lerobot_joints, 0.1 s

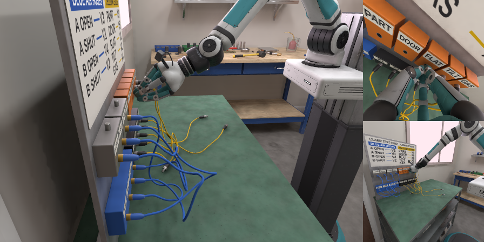R joints -29 40 95 57 -23 64, 772 308 269, 86 10 -50, -4 -96 -26, 4, tips 0 -7 148, 9 0 151, 0 7 150, -10 12 150, -12 -3 150. Torso joints 778. Base. Camera 638 1001 520, 1 -90 -45, -100 -1 1
{"j1.pos": -29.4, "j2.pos": 39.7, "j3.pos": 95.1, "j4.pos": 57.3, "j5.pos": -23.2, "j6.pos": 64.4, "grip.pos": 2, "thumb_x.pos": 0.0, "thumb_y.pos": -6.6, "thumb_z.pos": 147.9, "index_x.pos": 8.8, "index_y.pos": -0.1, "index_z.pos": 151.1, "middle_x.pos": 0.1, "middle_y.pos": 7.0, "middle_z.pos": 149.9, "ring_x.pos": -10.4, "ring_y.pos": 12.3, "ring_z.pos": 150.0, "little_x.pos": -11.7, "little_y.pos": -3.3, "little_z.pos": 150.3, "t1.pos": 777.7, "forward.pos": 0.0, "left.pos": 0.0, "turn_left.pos": 0.0}

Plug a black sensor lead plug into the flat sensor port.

{"j1.pos": -29.4, "j2.pos": 39.1, "j3.pos": 95.5, "j4.pos": 57.7, "j5.pos": -23.0, "j6.pos": 64.0, "grip.pos": 0, "thumb_x.pos": 0.0, "thumb_y.pos": 0.1, "thumb_z.pos": 144.3, "index_x.pos": -3.9, "index_y.pos": 1.3, "index_z.pos": 145.2, "middle_x.pos": -2.4, "middle_y.pos": -3.2, "middle_z.pos": 145.4, "ring_x.pos": 0.4, "ring_y.pos": -0.1, "ring_z.pos": 143.8, "little_x.pos": 2.7, "little_y.pos": 1.2, "little_z.pos": 144.3, "t1.pos": 777.6, "forward.pos": 0.0, "left.pos": 0.0, "turn_left.pos": 0.0}
